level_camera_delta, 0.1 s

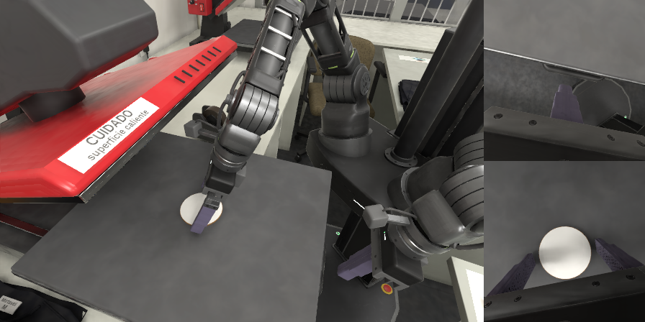R -74 455 374, -37 93 2, 7 0 100, 110. L 212 480 238, -32 94 11, 33 0 95, 0. Camera 599, 2 66 75, 100 -3 0

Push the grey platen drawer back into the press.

R511474501500500500500 L500500500500500500501
